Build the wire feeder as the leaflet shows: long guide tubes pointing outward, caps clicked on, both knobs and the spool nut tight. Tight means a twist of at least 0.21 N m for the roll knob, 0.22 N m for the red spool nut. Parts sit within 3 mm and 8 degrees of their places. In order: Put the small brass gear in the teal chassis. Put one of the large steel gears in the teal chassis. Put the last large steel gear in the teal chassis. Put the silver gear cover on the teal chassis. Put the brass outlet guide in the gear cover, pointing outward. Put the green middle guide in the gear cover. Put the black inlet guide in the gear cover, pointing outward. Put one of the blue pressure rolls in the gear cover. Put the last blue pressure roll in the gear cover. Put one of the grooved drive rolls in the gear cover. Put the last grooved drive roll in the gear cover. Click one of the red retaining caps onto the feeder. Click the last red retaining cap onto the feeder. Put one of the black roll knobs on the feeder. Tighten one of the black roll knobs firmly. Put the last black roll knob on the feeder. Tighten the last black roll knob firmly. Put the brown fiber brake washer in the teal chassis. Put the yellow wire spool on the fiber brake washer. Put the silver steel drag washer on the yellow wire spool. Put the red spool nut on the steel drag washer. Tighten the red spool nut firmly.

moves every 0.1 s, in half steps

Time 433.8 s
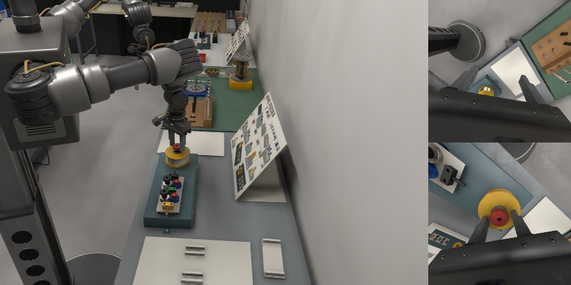C534 R468690520500600500420500559049e477584471 L431650576500600500579500562090e397554619

R500498500500398500500e500502500
R499500497500400500500e503504497
R500500500500400500500e500500500
R500500500500400500500e500498500
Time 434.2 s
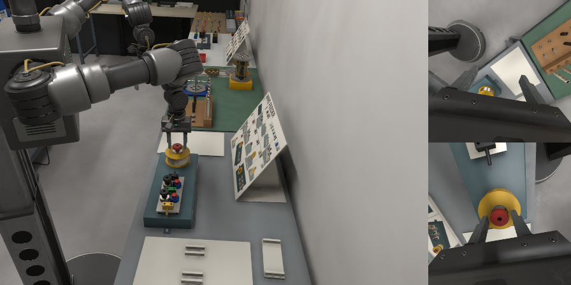C534 R468690520500600500400500499049e478584471 L432650576500600500579500562090e397553619

R500500500500400500500e500502500
R500498500500400500500e500500500
R498500499500400500500e500506500
R500500500500400500500
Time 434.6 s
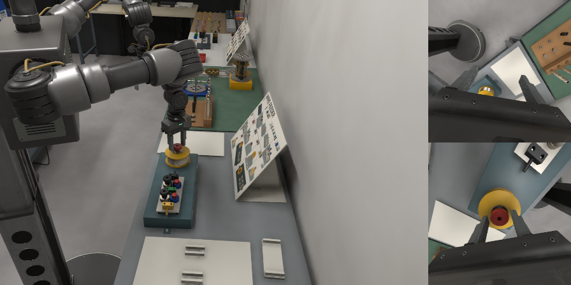C534 R468690520500600500434500425049e478584471 L431650576500600500579500562090e397553619

R501500498500400500500e500500500
R501500498500400500500
R501500498500410500500
R500498500498428499500
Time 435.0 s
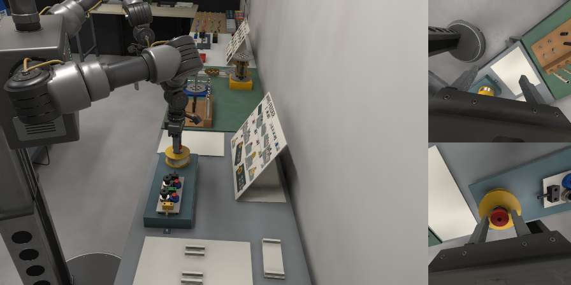C534 R468690520500600500497500400049e477582472 L432650576500600500579500562090e398553619

R498498499500456500500
R500500500500480500500
hold
hold
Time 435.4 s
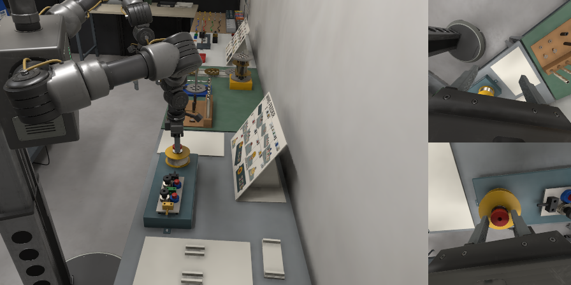C534 R468690520500600500511500401049e476580473 L431650576500600500579500562090e398553619

hold
hold
R498500499500502500496
hold
R500500500500500500500
